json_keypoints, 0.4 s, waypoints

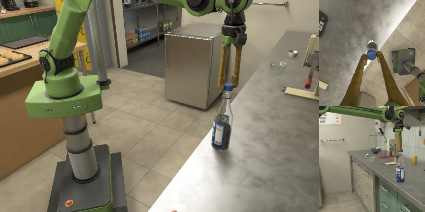R 652 636 263, 4 1 -100, 2 -100 -1, 30. Camera 1308 272 601, -85 17 -50, 21 98 -2
{"arm": {"points": [648.1, 635.3, 383.3, 651.9, 661.0, 263.5, 653.0, 611.2, 263.2]}}

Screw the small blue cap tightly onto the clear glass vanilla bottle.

{"arm": {"points": [648.5, 634.9, 369.4, 652.5, 645.9, 249.5, 652.9, 625.3, 249.4]}}
